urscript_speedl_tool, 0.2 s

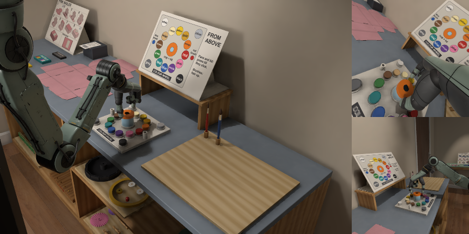R -190 733 1290, 1 100 3, 45 -3 89, 46, tips 19 10 149, 20 100 150, 8 52 83, -13 51 72. Base. Camera 831, 1 51 86, 100 -2 0

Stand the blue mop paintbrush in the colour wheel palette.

speedl(in_tool([-0.001, 0.004, -0.096, 0.00, 0.00, 0.00]), a=5)
rq_move(156)
set_thumb([0.000, 0.000, 0.000])
set_index([0.000, 0.000, 0.000])
set_middle([0.000, 0.005, 0.016])
set_ring([0.000, -0.008, 0.019])
set_base([0.000, 0.000, 0.00])
